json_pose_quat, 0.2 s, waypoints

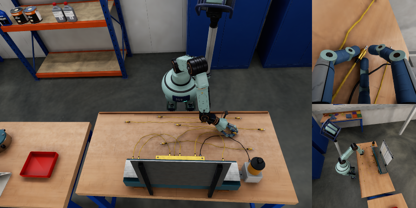R 432 355 19, 21 82 -54, 91 5 42, 19, tips 0 -17 146, 16 9 147, -15 10 147. Base. Camera 1204 -18 1310, -62 -11 -78, -6 99 -10
{"arm": {"position": [0.432, 0.355, 0.019], "rotation": [0.186, -0.529, -0.701, -0.441], "gripper": 0.019, "thumb": [0.000, -0.017, 0.146], "index": [0.016, 0.009, 0.147], "middle": [-0.015, 0.010, 0.147]}, "base": [0.000, 0.000, 0.000]}

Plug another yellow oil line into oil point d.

{"arm": {"position": [0.432, 0.355, 0.015], "rotation": [0.186, -0.530, -0.701, -0.440], "gripper": 0.021, "thumb": [0.000, -0.018, 0.147], "index": [0.015, 0.009, 0.147], "middle": [-0.016, 0.009, 0.147]}}
